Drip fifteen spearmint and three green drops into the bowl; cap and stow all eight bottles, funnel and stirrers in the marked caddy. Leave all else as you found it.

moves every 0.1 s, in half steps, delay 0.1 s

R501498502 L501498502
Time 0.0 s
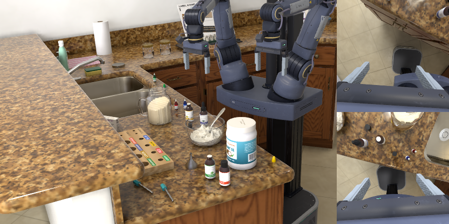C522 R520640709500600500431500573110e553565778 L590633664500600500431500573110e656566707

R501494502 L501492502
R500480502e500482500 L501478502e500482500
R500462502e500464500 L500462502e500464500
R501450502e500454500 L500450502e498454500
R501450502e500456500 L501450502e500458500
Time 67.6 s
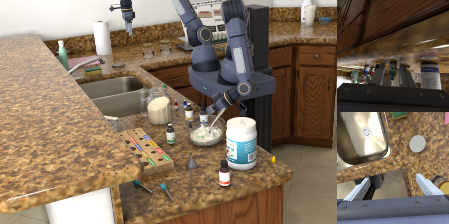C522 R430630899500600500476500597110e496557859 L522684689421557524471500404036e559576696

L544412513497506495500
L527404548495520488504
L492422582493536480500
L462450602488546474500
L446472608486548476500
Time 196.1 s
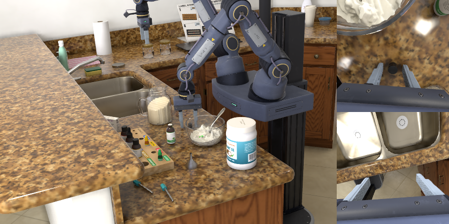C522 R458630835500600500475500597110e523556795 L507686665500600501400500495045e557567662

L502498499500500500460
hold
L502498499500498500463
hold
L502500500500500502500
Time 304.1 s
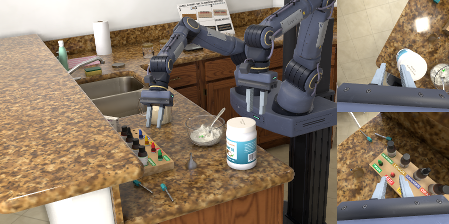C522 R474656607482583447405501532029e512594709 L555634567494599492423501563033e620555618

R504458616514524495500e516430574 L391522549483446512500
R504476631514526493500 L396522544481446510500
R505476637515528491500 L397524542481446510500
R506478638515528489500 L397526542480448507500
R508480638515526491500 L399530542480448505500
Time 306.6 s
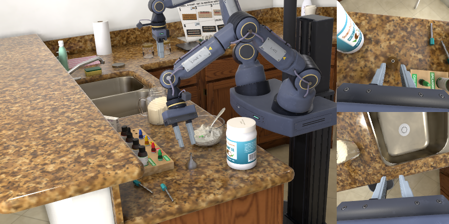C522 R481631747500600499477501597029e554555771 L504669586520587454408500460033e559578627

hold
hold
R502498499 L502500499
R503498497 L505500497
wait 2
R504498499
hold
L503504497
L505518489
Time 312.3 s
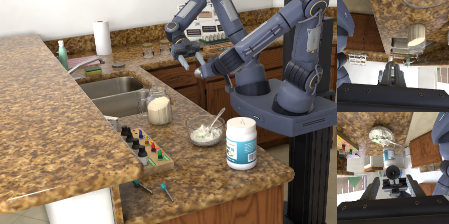C522 R518625670535546418592500539062e545557766 L525629656465546581408500460006e610559611

R515518473 L504498501
R517516475
R512508485
hold
hold
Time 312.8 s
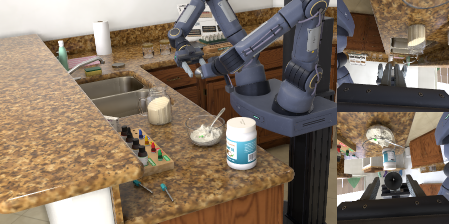C522 R521630664535546419592500539062e540559763 L525629656465546581408500460006e610558611

R501500502
R501500502500500500460
R501500502500500500460
R501498502500500500460
R502498500500500500460
R502498500500500502460
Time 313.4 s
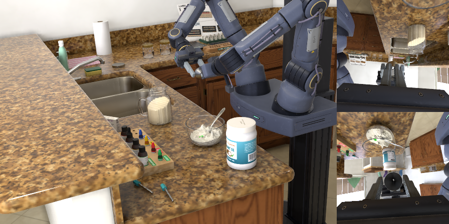C522 R521630664535546419592500539041e540559763 L525629656464546581408500460006e610558611

hold
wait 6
R500500502
hold
hold
R500498502500500500500 L502498500500502500524
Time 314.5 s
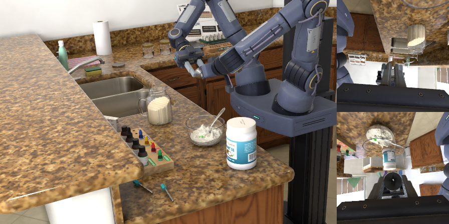C522 R521630664535546419592500540040e540559764 L525629656464546581408500460006e611558611

hold
hold
hold
hold
hold
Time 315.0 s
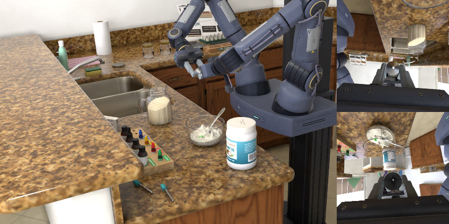C522 R521630664535546419592500540040e540559763 L525629656465546582408500461030e610559611

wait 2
R469502509509484504500 L522486460492508498500
R434508514520466511500 L543476420484520496500
R422522505530450520500 L550482401473536493500
R425536494534442527500 L554496402461552490500
R427542486535438534500 L555504396452560492500
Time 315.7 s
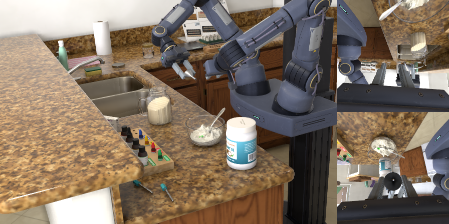C522 R508633665549561438578501563040e530563757 L532626641481558579402499478030e613558612

R426542483532436537500 L556508392452560496500
R426538483527436542500 L552510391450560502500
R424534483520438542500 L548510390453560507500
R419534479515436545500 L544508390453562513500
R416534475511436546500 L540506390454562517500
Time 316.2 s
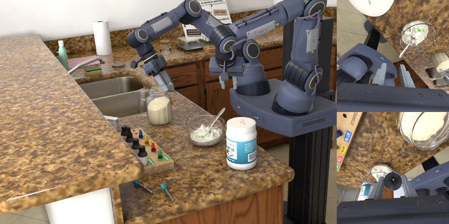C522 R487643661544588485532501595040e516578729 L545629612515587547405499532030e608559610

R416532473506436549500 L538504392457560522500
R414532472500434549500 L538502390458562527500
R415530470494436548500 L538502392463560532500
R413530468488436547500 L531500401467556533500
R412530463482436547500 L521500435478536521500
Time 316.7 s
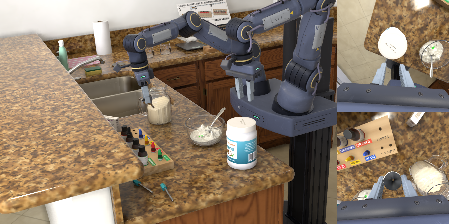C522 R465652653507600501475500597040e515588711 L554630584506600507435499576030e618556615

R413530461477436544500 L508498477
R413532461473434543500
R421536463470438538500 L501498502498500500500
R438540468474450529500
R454542476481466518500
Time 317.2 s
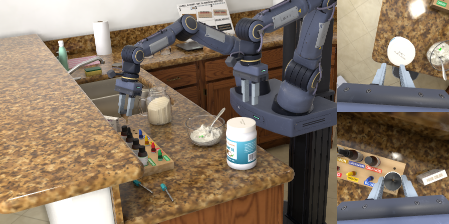C522 R443661643477594475427500569040e511592714 L556630578500600500444501583030e622555617

R475528485487482509500
R493512496
hold
hold
hold
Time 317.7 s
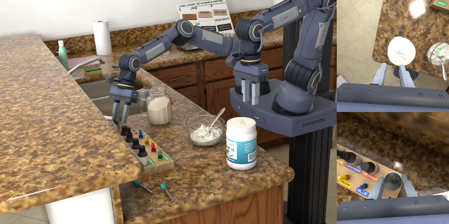C522 R439666641475591466420500560040e507597717 L556630578500600499444501583030e622555617

hold
L499498504
hold
hold
hold
R505506503484500513500
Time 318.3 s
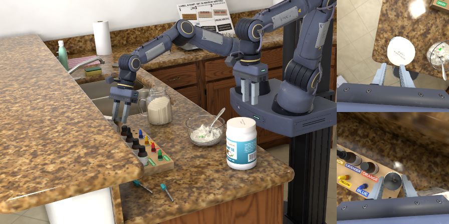C522 R439666641475591466420501560040e507598717 L555630578500600499444501583030e622555617

R511514507470500521500
R512512511475500518500
hold
L500500500
hold
